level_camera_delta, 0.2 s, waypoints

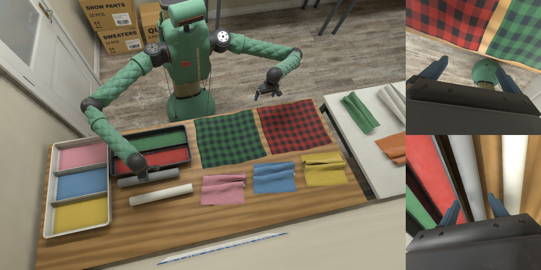R -311 1172 310, 0 100 0, 20 0 -98, 64. L 408 1128 812, 0 100 0, -96 0 -29, 110. Base. Camera 1272, 1 90 43, 100 -1 0

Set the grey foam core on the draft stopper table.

R499503499500500500495 L500500500500500500500
